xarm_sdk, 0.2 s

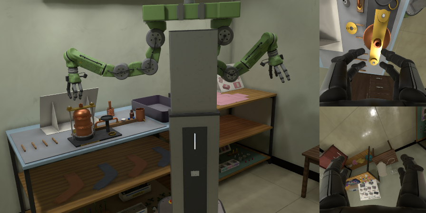R 105 -568 1134, 3 -34 -94, 100 8 0, 126, tips 18 -74 147, 18 74 147, -18 74 147, -18 -74 147. L 65 707 1070, 0 3 -100, -75 -66 -2, 36, tips 18 26 146, 18 -26 147, -18 -26 146, -18 26 147. Base. Camera -1645 190 1454, 96 0 -26, -1 -100 -4
right.set_servo_cartesian([104.7, -568.0, 1133.8, 179.9, 19.8, 94.7])
right.set_gripper_position(850)
right.move_thumb(18.4, -73.9, 146.6)
right.move_index(18.4, 73.7, 146.7)
right.move_middle(-18.4, 73.7, 146.7)
right.move_ring(-18.4, -73.7, 146.7)
left.set_servo_cartesian([65.4, 707.4, 1070.1, -178.8, 1.5, -48.7])
left.set_gripper_position(243)
left.move_thumb(18.4, 25.9, 146.5)
left.move_index(18.4, -26.2, 146.6)
left.move_middle(-18.4, -25.7, 146.1)
left.move_ring(-18.4, 25.7, 146.5)
base.move(0.0, 0.0, 0.0)

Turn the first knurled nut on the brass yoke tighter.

right.set_servo_cartesian([104.6, -567.5, 1134.1, 179.8, 20.0, 94.7])
right.move_thumb(18.4, -73.8, 146.7)
right.move_index(18.4, 73.6, 146.7)
right.move_middle(-18.4, 73.6, 146.7)
right.move_ring(-18.4, -73.6, 146.7)
left.set_servo_cartesian([47.2, 722.3, 1062.8, -179.7, 0.3, -20.9])
left.move_thumb(18.3, 26.8, 146.5)
left.move_index(18.4, -26.7, 146.5)
left.move_middle(-18.4, -25.3, 146.0)
left.move_ring(-18.4, 25.2, 146.5)
